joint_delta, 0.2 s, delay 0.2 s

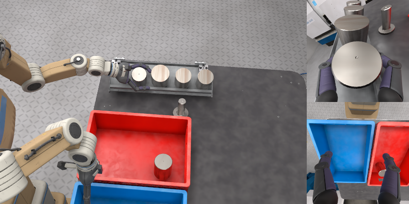R joints 119 -9 -123 79 -57 34 90, 407 -45 234, 0 0 -100, 0 100 0, 126, tips 0 -74 146, 0 74 147. L joints 5 19 29 79 -26 -20 80, 516 544 85, 89 17 -41, 0 -93 -37, 63, tips 0 43 146, 0 -37 147. Torso joints 604. Camera 631 -527 1329, -5 60 -80, 99 10 2

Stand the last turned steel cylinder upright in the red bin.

L500500500500500500500485t500492500i500508500
